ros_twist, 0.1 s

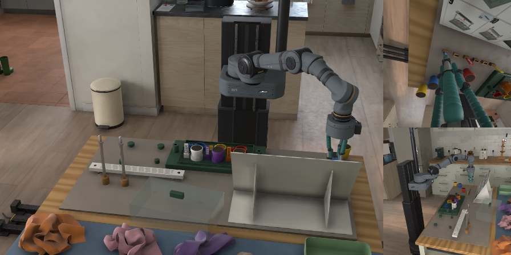R 568 404 106, 0 1 -100, 87 -49 0, 24. Base. Camera 2207 186 1141, -86 -17 -48, -19 98 -2

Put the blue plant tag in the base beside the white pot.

twist: {linear: {x: 0.016, y: -0.007, z: -0.012}, angular: {x: 0.00, y: 0.00, z: 0.00}}
gripper: {position: 0.024}
cmd_vel: {linear: {x: 0.000, y: 0.000}, angular: {z: 0.00}}
